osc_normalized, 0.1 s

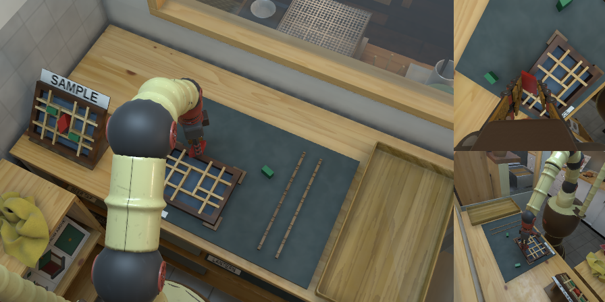R 534 287 108, 2 -1 -100, -65 -76 -1, 34. Camera 77 -187 1352, 35 28 -89, 59 -81 -2

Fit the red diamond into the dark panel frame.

[-0.108, -0.048, -0.015, -0.006, -0.010, 0.130, 1.00]
